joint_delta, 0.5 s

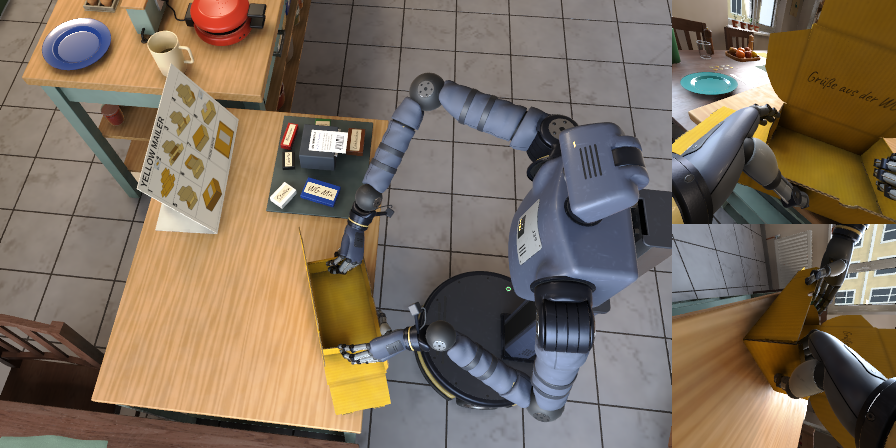R joints 91 25 -123 91 114 -5 -81, 574 18 901, 62 22 -75, -35 94 -2, 5, tips 15 37 123, 21 57 125, 4 57 125, -12 66 121, -27 56 109. L joints -14 19 -11 131 -16 -55 95, 487 207 924, 65 -46 -60, -62 -78 -8, 96, tips 15 23 117, 21 -117 118, 4 -117 118, -12 -118 115, -28 -115 94. Torso joints 731. Base. Camera 472 551 2304, 8 -42 -90, -99 -13 -3

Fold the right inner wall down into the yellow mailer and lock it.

R462505521482488492482495t502509497i500495498m500499500r500500500l500499500 L503499500497504497501500t501500500i499501501m500500500r500500500l500500500 B500500500
